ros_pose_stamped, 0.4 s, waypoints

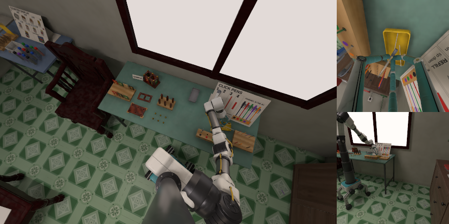R 595 -114 818, 1 -51 -86, 100 4 -1, 5, tips 0 -16 199, 5 3 199, -4 2 199. Base. Head 39 69. Camera 19 31 2039, 28 23 -93, 63 -78 0
pose: {position: {x: 0.5948, y: -0.1144, z: 0.8185}, orientation: {x: 0.667, y: 0.696, z: -0.185, w: 0.188}}
gripper: {position: 0.0048}
thumb: {thumb_x: 0.0000, thumb_y: -0.0160, thumb_z: 0.1990}
index: {index_x: 0.0052, index_y: 0.0029, index_z: 0.1989}
middle: {middle_x: -0.0037, middle_y: 0.0024, middle_z: 0.1995}
base: {forward: 0.0000, left: 0.0000, turn_left: 0.000}
head: {pan: 0.683, tilt: 1.200}

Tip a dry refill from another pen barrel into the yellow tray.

pose: {position: {x: 0.5951, y: -0.1116, z: 0.8125}, orientation: {x: 0.645, y: 0.681, z: -0.244, w: 0.245}}
gripper: {position: 0.0000}
thumb: {thumb_x: 0.0000, thumb_y: -0.0107, thumb_z: 0.1976}
index: {index_x: -0.0009, index_y: -0.0004, index_z: 0.1971}
middle: {middle_x: 0.0038, middle_y: -0.0019, middle_z: 0.1966}
base: {forward: -0.0002, left: 0.0002, turn_left: 0.000}
